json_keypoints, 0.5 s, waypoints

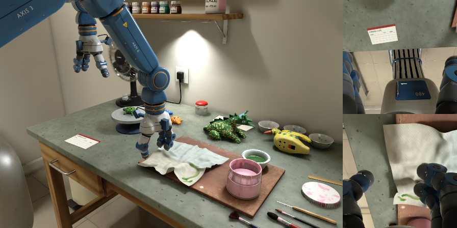R 505 -250 97, 1 0 -100, 100 -5 1, 54, tips 0 -46 116, 15 31 117, -15 31 117. L 514 50 298, 0 0 -100, 0 -100 0, 115, tips 0 72 116, 15 -71 117, -15 -71 117. Camera -23 -741 491, 72 59 -37, 63 -78 -1
{"right": {"points": [504.5, -250.6, 216.7, 468.4, -248.5, 96.4, 542.3, -252.3, 96.9], "thumb": [0.0, -45.8, 116.2], "index": [15.4, 30.7, 117.4], "middle": [-15.4, 30.9, 117.2]}, "left": {"points": [514.1, 50.4, 418.0, 514.0, -16.9, 297.9, 514.0, 117.7, 298.0], "thumb": [0.0, 72.0, 115.6], "index": [15.2, -70.7, 117.3], "middle": [-15.2, -70.7, 117.3]}}

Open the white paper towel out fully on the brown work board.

{"right": {"points": [504.9, -250.3, 216.8, 476.7, -248.8, 96.7, 534.4, -251.3, 97.0], "thumb": [0.0, -35.1, 114.8], "index": [15.4, 30.5, 116.3], "middle": [-15.4, 30.8, 116.2]}, "left": {"points": [514.2, 50.3, 417.8, 514.2, -17.0, 297.8, 514.2, 117.6, 297.8]}}
